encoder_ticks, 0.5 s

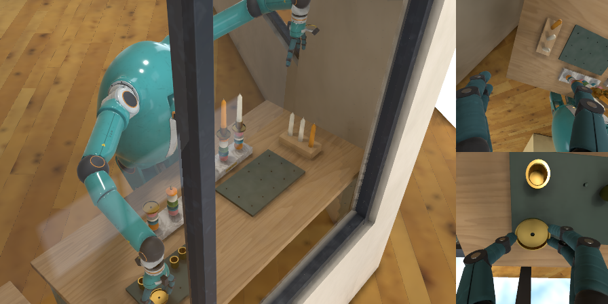R joints 54 88 -69 61 106 -68 -94, 404 -649 63, 0 0 -100, 21 98 0, 49, tips 0 -33 145, 12 33 147, -12 32 147. L joints 94 81 -52 89 -76 115 -55, 445 367 394, 0 0 -100, 0 -100 0, 126, tips 0 75 145, 12 -74 147, -12 -74 147. Torso joints 478. Base. Camera 963 -1331 1432, -32 67 -67, 90 44 1
2664,3048,1266,2745,3256,1276,975,49,0,-33,145,12,33,147,-12,32,147,3121,2972,1462,3062,1182,3361,1419,126,0,75,145,12,-74,147,-12,-74,147,478,0,0,2048

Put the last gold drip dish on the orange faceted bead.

2687,3128,1294,2877,3245,1230,961,35,0,-25,144,12,25,146,-12,26,146,3121,2972,1462,3062,1182,3361,1418,126,0,75,145,12,-74,147,-12,-74,147,478,0,0,2048
